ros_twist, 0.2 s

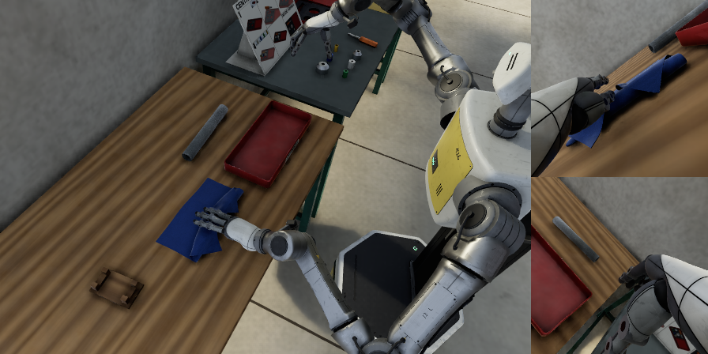R 539 -378 1069, 0 0 -100, 100 0 0, 104, tips 9 -10 133, 25 112 135, 7 113 135, -11 113 131. L 687 219 813, 39 -13 -91, -87 28 -41, 40, tips 30 -104 101, 29 -155 105, 5 -166 110, -19 -157 105. Base. Camera 534 756 1803, 7 -62 -78, -98 -17 5

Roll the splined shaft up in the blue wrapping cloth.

right_twist: {linear: {x: 0.000, y: 0.000, z: 0.000}, angular: {x: 0.00, y: 0.00, z: 0.00}}
right_gripper: {position: 0.104}
right_thumb: {thumb_x: 0.000, thumb_y: 0.000, thumb_z: 0.000}
right_index: {index_x: 0.000, index_y: 0.000, index_z: 0.000}
right_middle: {middle_x: 0.000, middle_y: 0.000, middle_z: 0.000}
right_ring: {ring_x: 0.000, ring_y: 0.000, ring_z: 0.000}
left_twist: {linear: {x: 0.000, y: 0.004, z: -0.012}, angular: {x: 0.00, y: 0.00, z: 0.00}}
left_gripper: {position: 0.040}
left_thumb: {thumb_x: 0.000, thumb_y: 0.000, thumb_z: 0.000}
left_index: {index_x: 0.000, index_y: 0.000, index_z: 0.000}
left_middle: {middle_x: 0.000, middle_y: 0.000, middle_z: 0.000}
left_ring: {ring_x: 0.000, ring_y: 0.000, ring_z: 0.000}
cmd_vel: {linear: {x: 0.000, y: 0.000}, angular: {z: 0.00}}
